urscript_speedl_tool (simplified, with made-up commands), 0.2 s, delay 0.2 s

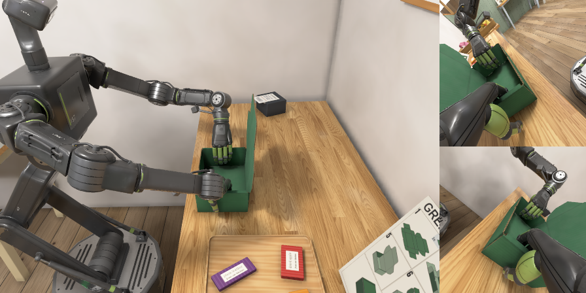R -43 714 756, 9 99 12, 3 -13 99, 32, tips 15 23 124, 21 71 126, 4 71 126, -13 69 121, -28 71 109. L -37 707 1009, 0 100 5, 4 -5 100, 36, tips 15 -22 125, 21 -73 126, 4 -73 125, -12 -73 122, -28 -75 109. Base. Camera 1543, -2 55 84, 100 5 0

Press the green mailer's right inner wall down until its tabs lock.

right: speedl(in_tool([-0.017, -0.001, -0.001, -0.04, -0.32, -0.04]), a=5)
right: rq_move(215)
right: set_thumb([0.005, 0.022, -0.008])
right: set_index([0.000, -0.012, -0.004])
right: set_middle([0.000, -0.007, -0.004])
right: set_ring([0.000, 0.000, 0.000])
right: set_little([0.000, 0.000, 0.000])
left: speedl(in_tool([0.000, 0.000, 0.000, 0.00, 0.00, 0.00]), a=5)
left: rq_move(159)
left: set_thumb([0.000, 0.000, 0.000])
left: set_index([0.000, 0.000, 0.000])
left: set_middle([0.000, 0.000, 0.000])
left: set_ring([0.000, 0.000, 0.000])
left: set_little([0.000, 0.000, 0.000])
set_base([0.000, 0.000, 0.00])
